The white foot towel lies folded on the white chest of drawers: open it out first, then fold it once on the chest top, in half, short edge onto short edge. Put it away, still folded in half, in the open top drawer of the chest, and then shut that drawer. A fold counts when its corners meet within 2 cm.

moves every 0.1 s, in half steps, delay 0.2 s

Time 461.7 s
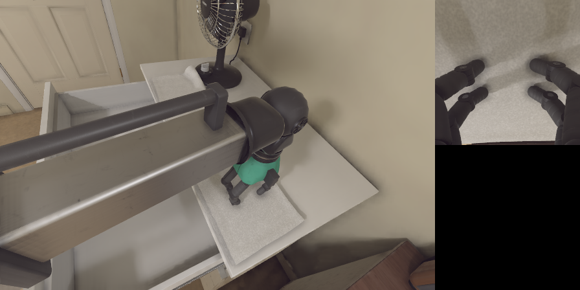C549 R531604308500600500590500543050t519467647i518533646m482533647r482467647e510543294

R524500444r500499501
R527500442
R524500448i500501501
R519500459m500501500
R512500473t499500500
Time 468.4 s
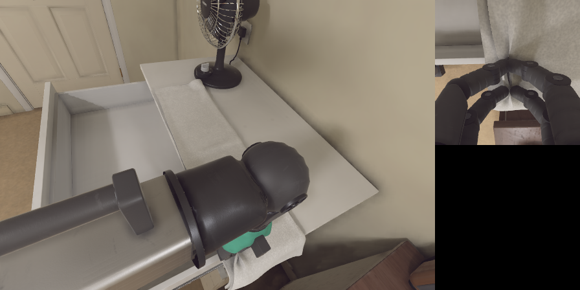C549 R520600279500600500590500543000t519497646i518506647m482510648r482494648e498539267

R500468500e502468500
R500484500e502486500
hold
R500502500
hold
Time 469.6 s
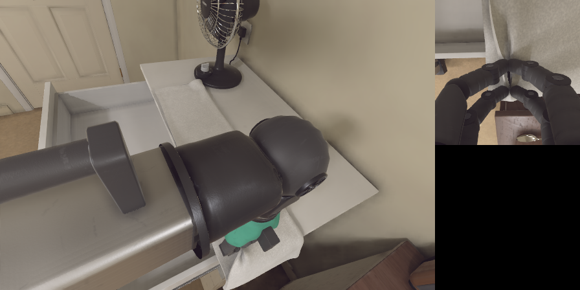C549 R521593280500600500590500543000t519496646i518507647m482510648r482494648e500532268

R581500536
R587500541
R587500541
R585500539
R587500539
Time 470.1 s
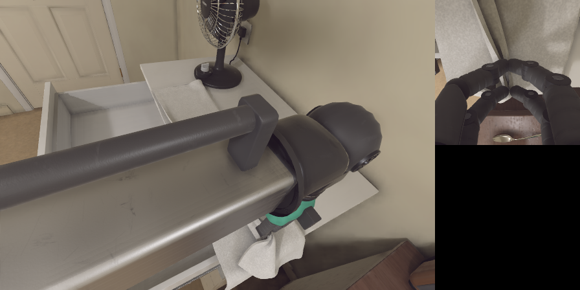C549 R541593289500600500590500543000t519496646i518507647m482510648r482494648e522532279

R587500541
R587500541
R587500541
R587500541
R585500541
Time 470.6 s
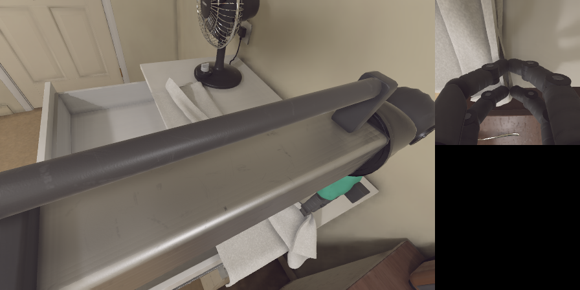C549 R566593301500600500590500543000t519496646i518507647m482510648r482494648e546532290

R585500541
R587500541
R583500539
R566500529
R545500520
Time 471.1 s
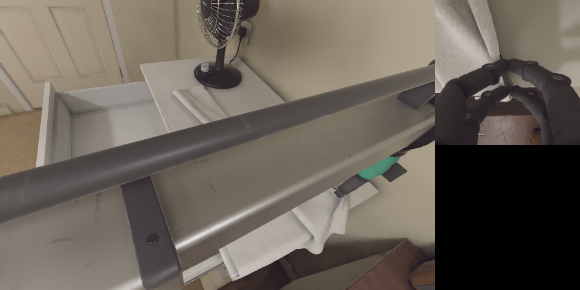C549 R590593312500600500590500543000t519496646i518507647m482510648r482494648e570532302

R521500510
hold
R500500500
hold
hold
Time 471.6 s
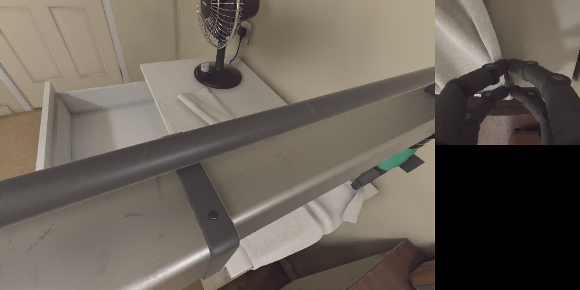C549 R598593316500600500590500543000t519496646i518507647m482510648r482494648e576532304

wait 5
R500508500e500508500
R500522500e500522500
R500536500e500536500
R500542500e500542500
R500536500e500536502
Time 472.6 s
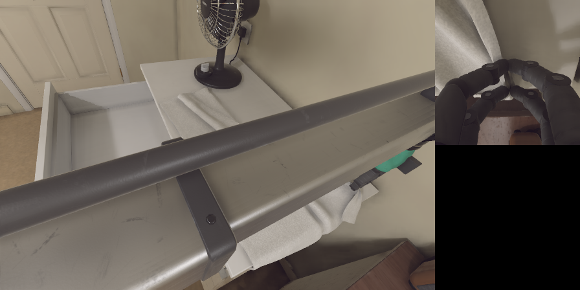C549 R598597316500600500590500543000t519496646i518507647m482510648r482494648e576536304

R500520500e500520502
hold
hold
hold
hold
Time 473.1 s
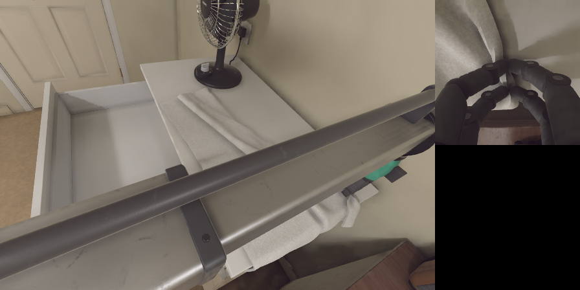C549 R598603316500600500590500543000t519496646i518507647m482510648r482494648e576541305

hold
Rt500508496i500486493m500484493r500517492
Rt500498499i500497497m500494496r500505496
Rt500483500i500514499m500511498r500487498
Rt500478500i500523499m500519499r500477498
Rt500476500i500522501m500521500r500476499
Rt500482500m500513501r500485500
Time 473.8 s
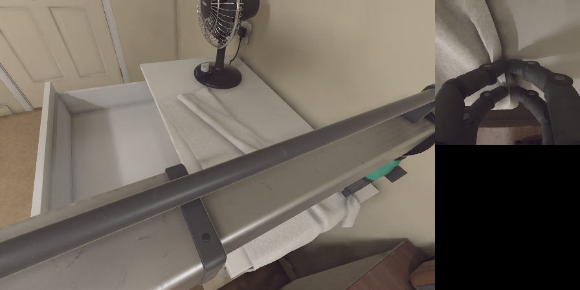C549 R598603316500600500590500543009t519487646i518512646m482514646r482488646e576541305

Rt500488499m500505500r500494500
Rt500499500r500499500
Rt500501500i500497499m500497499r500502500
Rt500506500i500491498m500492498r500508499
Rt500509499i500486497m500487497r500513497
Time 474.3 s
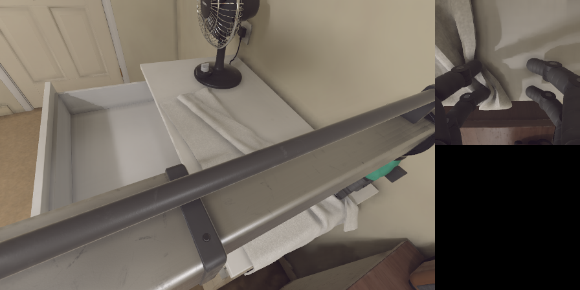C549 R598603316500600500590500543048t519466646i518530647m482530647r482470646e576541304

Rt500510499i500487497m500487497r500513497
Rm500492499r500508498
Rt500503500i500497500m500497500r500503500
Ri500501502m500501502r500500502
Rt500500501r500498502
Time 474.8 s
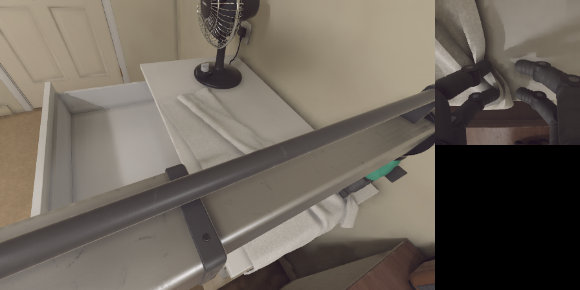C549 R598603316500600500590500543022t519477645i518515643m482516644r482483644e576541304

Rt500499501i500502501m500502501
Ri500501501m500501501
hold
Rm500501501r500499501
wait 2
Ri500501500
hold
R508500505
R523500512500500498500
R535500517502500496500
R539500519502500496500
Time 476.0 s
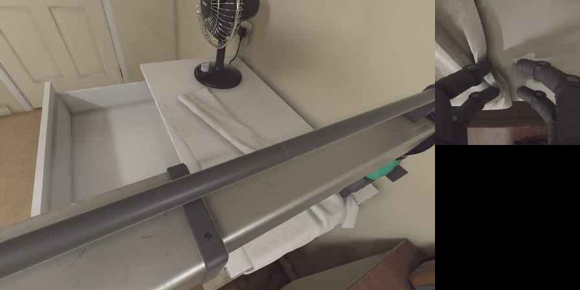C549 R600603317501600500590499543025t519477646i518518646m482519646r482480647e578541306

R531500514
R515500507
hold
hold
hold
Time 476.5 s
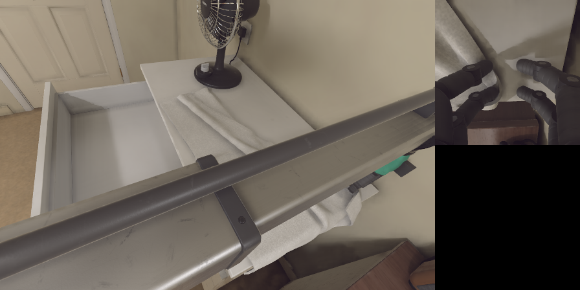C549 R607603320502600501590498543025t519477646i518518646m482519646r482480647e583541308

hold
R500500500
R500498500
R500490500e498490498
R500478500e498478498
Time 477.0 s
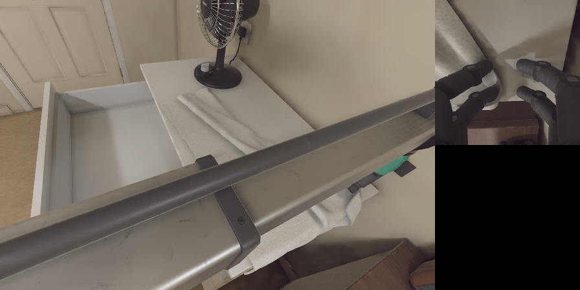C549 R607603320502600501590498543025t519477646i518518646m482519646r482480647e583541308

R500464500e498466498
R500450500e498458498
R500442500i500504500m500504500r500497500e498456498
R500444500t500493500i500512500m500511500r500490500e498456498
R500444500e498458498
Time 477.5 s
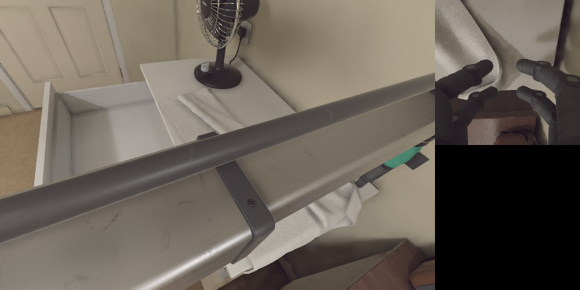C549 R607593320502600501590497543026t519477646i518519646m482519646r482480647e583531308

R500444500e498458498
R500446500e498458500
R500444500e498458500
R500444500e498458500
R500446500e498458500
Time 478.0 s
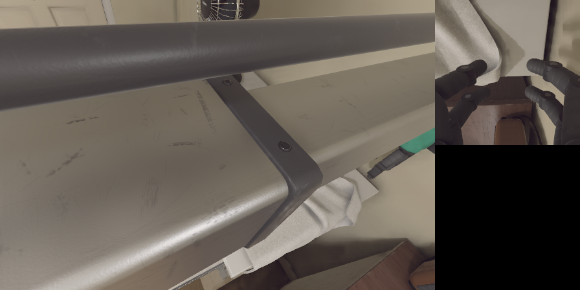C549 R607580320502600501590497543044t519470646i518530646m482529646r482470647e583519308

R500454500e498458500
R500468500e498468500
hold
hold
hold
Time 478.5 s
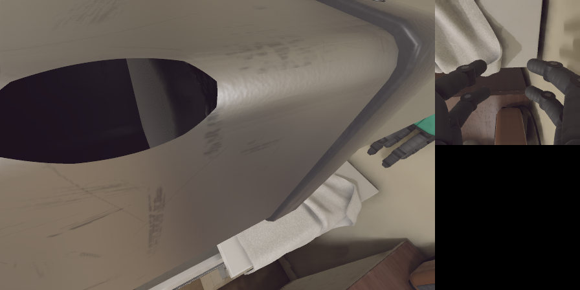C549 R606571320502600501590498543044t519470646i518530646m482530646r482470647e583510308

hold
R477500514500478500500t500497500i500503500m500503500r500497500
R450500530500454500500
R422500546498432498500m500503500
R407500555498416498500
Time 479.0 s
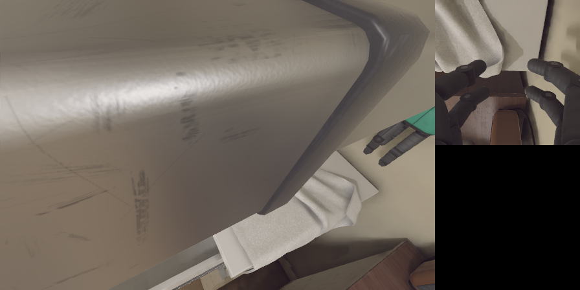C549 R601571324502600501581498558048t519468646i518532646m482531646r482468647e578510311

R401500559498408500500
R401500559498408502500
R399500560498408502500
R399500560498406500500
R401500559498406500500
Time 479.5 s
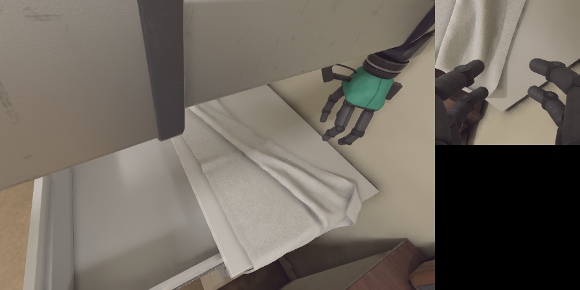C549 R574571339502600501509499600050t519467646i518533646m482533646r482468647e552510325

R401500561498408500500
R401500561498408500500
R399500560498408502500
R399500558498408502500
R401500559500406502500
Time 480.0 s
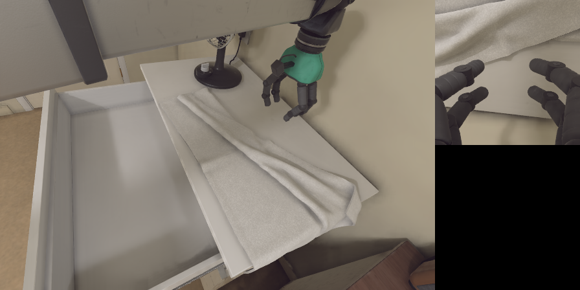C549 R546571356501600500428501569050t519467646i518533646m482533646r482467647e526510339

R401500561500406502500
R401500561500408502500
R399500560500408500500
R403500557500410500500
R424500544500428502500
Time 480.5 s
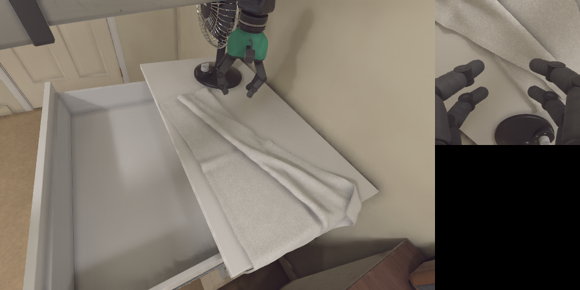C549 R518571373500600500401500487050t519467646i518533646m482533646r482467647e501510354

R450500530500452502500
R475500516500476500500
hold
hold
hold
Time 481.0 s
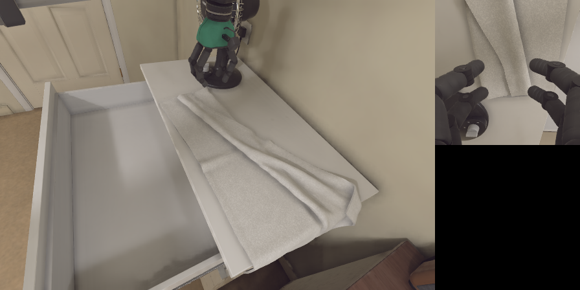C549 R505571380500600500414500449050t519467646i518533646m482533646r482467647e490510360

R500500500
hold
R497500508500494500500t500501500i500498500m500498500r500503500
R490500523500484500500t500505500i500493499m500492499r500508499
R485500535500478500500t500501500i500499500m500498500r500502500
R483500539500476500500t500504500i500494499m500493499r500506499
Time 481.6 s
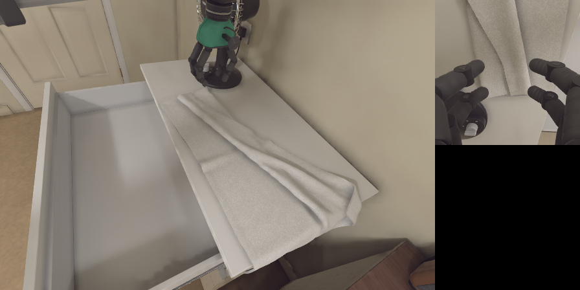C549 R504571382500600500417500444046t519469646i518530646m482531646r482470646e489510362

R488500529500480500500t500499501i500502501m500503501r500497501
R495500512
hold
Rr500498500
hold
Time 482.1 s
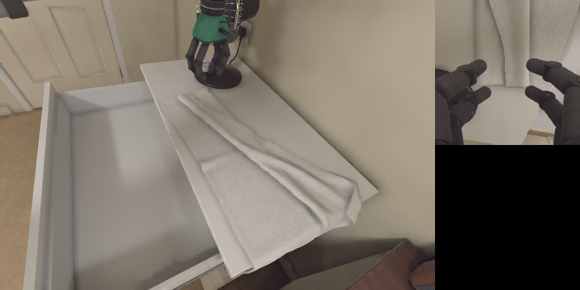C549 R502571388500600500425500434045t519469647i518530647m482531647r482470647e487510368

R500504500
R500514500e502514500
R500528500e502528500
R500542500e502538500
R500552500e502542500
R500558500e502544500
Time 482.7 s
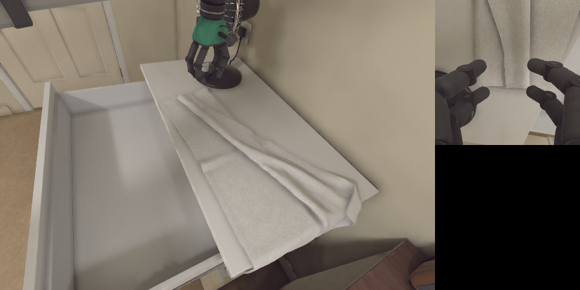C549 R502576388500600500425500434045t519469647i518530647m482531647r482469647e487516368

R500558500e502542500
R500554500e502542500
R500554500e502542500
R500556500e502542500
R500556500e502542500
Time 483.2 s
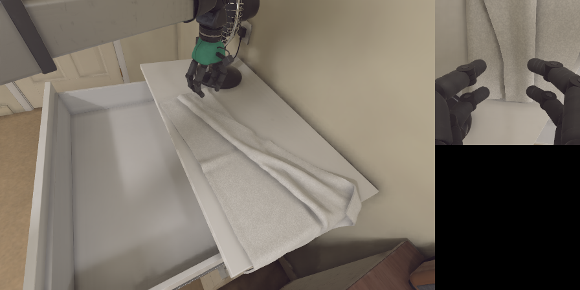C549 R502588388500600500425500434045t519469647i518530647m482531647r482469647e487528368

R500556502e502542500
R500550502e502542500
R500538500e500538500
R500520500e500520498
hold
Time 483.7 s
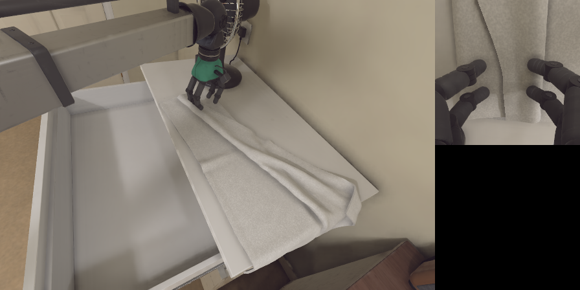C549 R502601388500600500425500434045t519469647i518530647m482531647r482469647e487540368

hold
hold
Rt500506500i500495500m500495500r500505500
hold
Rt500506500i500495500m500494500r500506500
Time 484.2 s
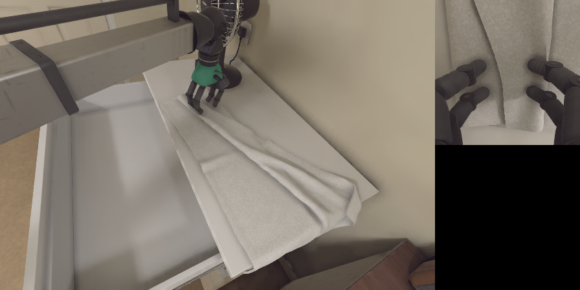C549 R502602388500600500425500434044t519470647i518530647m482530647r482470647e487541368

Rt500506500i500495500m500494500r500506500
Rt500506500i500495500m500494500r500506500
Rt500506500i500495500m500494500r500506500
Rt500506500i500495500m500494500r500506500
Rt500506500i500495500m500494500r500506500
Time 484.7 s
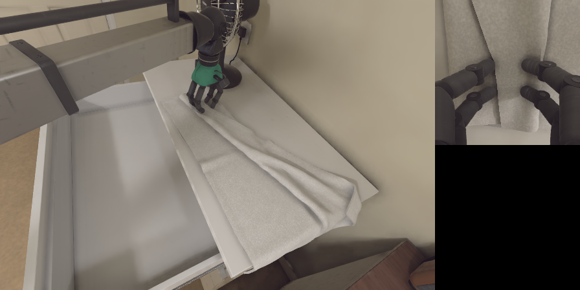C549 R502602388500600500425500434026t519481647i518522647m482522647r482479647e487541368

Rt500506500i500495500m500494500r500506500
Rt500506500i500495500m500494500r500506500
Rt500506500i500495500m500494500r500506500
Rt500506500i500494500m500494500r500506500
Rt500506499i500494499m500493499r500507499
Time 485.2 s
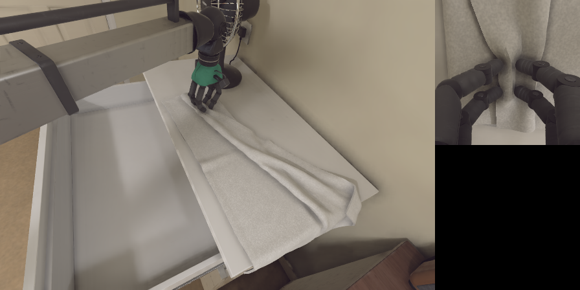C549 R502602388500600500425500434010t519490647i518516647m482514647r482487647e487541368

Rt500506500i500494500m500492499r500508499
Rt500507499i500494499m500494498r500508498
Ri500493499m500496498r500504498
Rt500505498i500494498m500492497r500507497
Rt500508496i500489496m500487495r500513495
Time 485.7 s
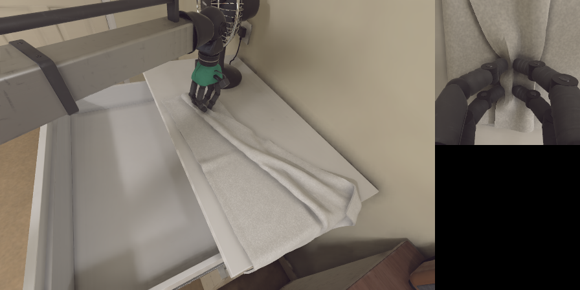C549 R502602388500600500425500434003t519494648i518514648m482513648r482488648e487541368

Rt500512494i500484493m500482493r500518493
Rt500513493i500482492m500481492r500519491
hold
Rt500512494r500516492
Ri500483493
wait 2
R500496500
R500482500e500482498
R500468500e500468498
R500462500e500464498
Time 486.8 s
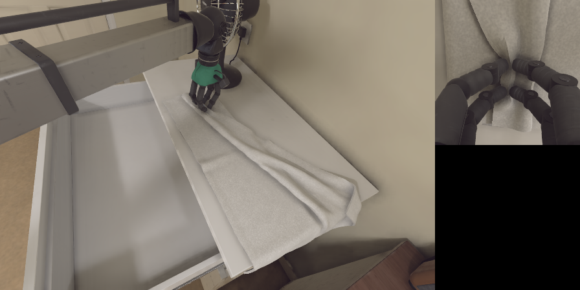C549 R502601388500600500425500434002t519495648i518513647m482509647r482491647e487539368

R500470500e500470498
hold
hold
hold
hold
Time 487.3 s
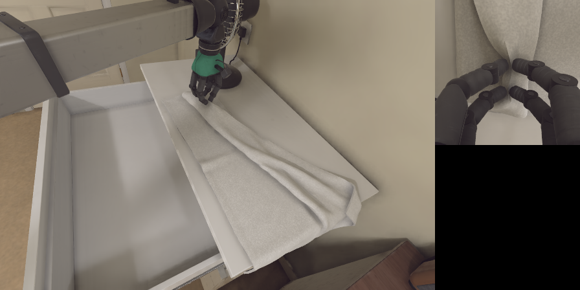C549 R502595388500600500425500434002t519495648i518513647m482509647r482491647e487533368

hold
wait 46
R508500507508502503500
R519498514516506505500
R533496521521510508500
R542492529527510510500
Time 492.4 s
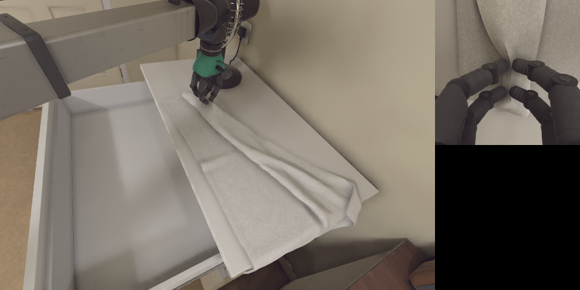C549 R504595390498600506424502435002t519495648i518513647m482509647r482491647e490533366

R549488536529512510500
R555484540529512508500
R559482547530512506500
R564480551530514506500
R568480555528512506500
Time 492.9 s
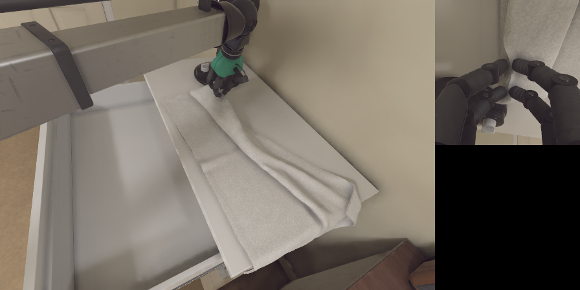C549 R517591401492594532417511446002t518495648i518513647m482509647r482491647e506533362

R568480557524510504500
R568480557520510500500
R566478557520510498500
R566480557518510497500
R562484555516510497500
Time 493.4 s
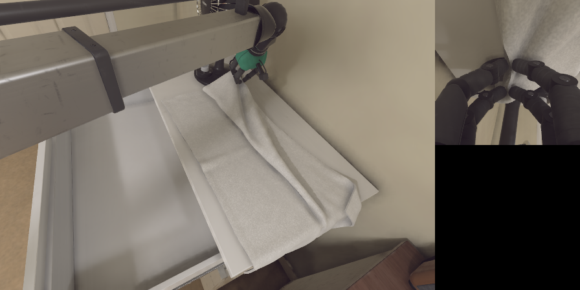C549 R536585418494585553411520458002t518495648i518512647m482509646r482491647e523533367

R549486546512508497500
R534490531508504497500
R519494516
hold
hold
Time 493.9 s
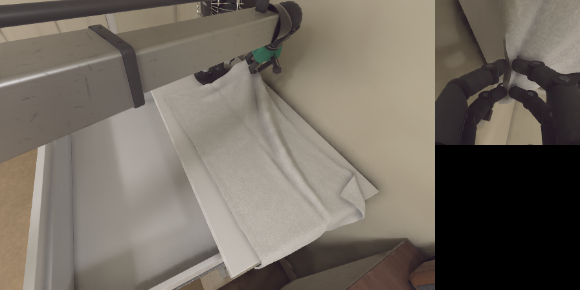C549 R548582428499580561410525465002t518495648i518512647m482509646r482491648e532533373

hold
hold
hold
hold
hold
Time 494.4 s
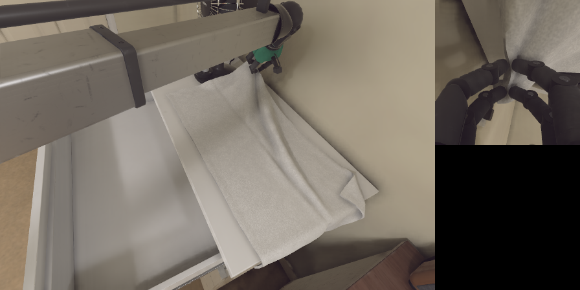C549 R548582428499579561410525465002t518495648i518512647m482509646r482491648e531533373

R500506500e498508500
R500520500e498522500
R500538500e498534502
R500550500e498542504
R500554500e498544506
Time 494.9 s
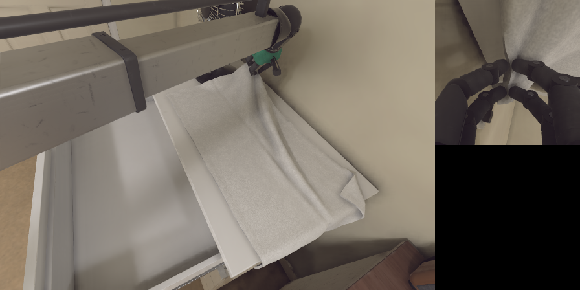C549 R548586428499579561410525465002t518495648i518512647m482509646r482491648e531537373

R500552500e498544504
R500546500e498542500
R500532500e498536494
hold
hold
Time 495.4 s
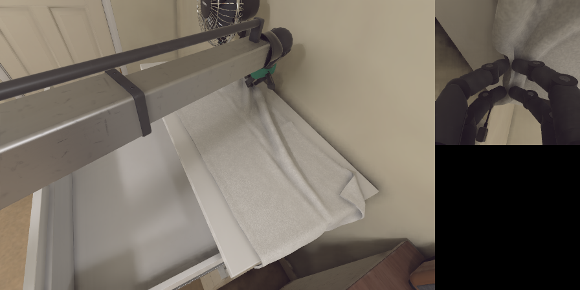C549 R548598429499580561410525465002t518495648i518512647m482509646r482491648e531549373

hold
hold
hold
hold
hold
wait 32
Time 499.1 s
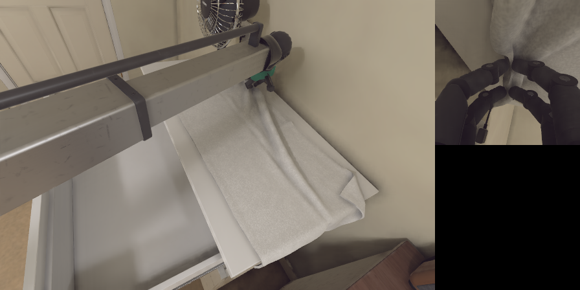C549 R548598428499579561410525465002t518495648i518512647m482509646r482491648e531550373

hold
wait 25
R507496515504502494500
R514492527507504490500
R515490533509504491500
R516488529509504491500
